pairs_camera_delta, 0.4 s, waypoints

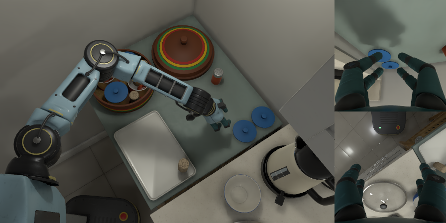R -41 371 712, 0 38 92, 8 -92 38, 112, tips 19 -66 131, 19 66 131, -19 66 131, -19 -66 131. L 202 21 1028, 51 25 83, -18 -91 38, 30, tips 18 23 130, 19 -23 130, -19 -22 131, -19 23 131. Base. Camera 1898, 0 -38 -93

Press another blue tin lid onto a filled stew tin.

R: position x=+0 y=+0 z=+0 rotation rx=+0.1 ry=-0.1 rz=+0.0 | L: position x=+94 y=+29 z=+0 rotation rx=+1.4 ry=+1.7 rz=-5.9 grip=-1 thumb thumb_x=+0 thumb_y=+0 thumb_z=+0 index index_x=+0 index_y=+0 index_z=+0 middle middle_x=+0 middle_y=+0 middle_z=+0 ring ring_x=+0 ring_y=+0 ring_z=+0 | base forward=+0 left=+0 turn_left=+0.0
